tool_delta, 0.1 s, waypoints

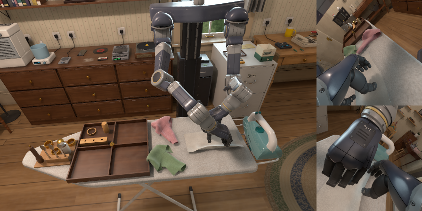R 245 716 590, -1 100 5, 100 1 7, 50, tips 15 15 125, 21 80 125, 4 79 126, -13 80 121, -28 82 109. L 238 722 683, 1 100 -5, 100 -1 7, 50, tips 15 -15 124, 21 -80 126, 4 -79 125, -13 -80 122, -27 -82 109. Base. Camera 1649, -3 64 77, 100 5 0

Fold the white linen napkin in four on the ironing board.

R500500500500500500501t500500500i500500501m500500500r500500500l500500500 L500499500500500500500t500500500i500500499m500500500r500501500l500500500 B500501500
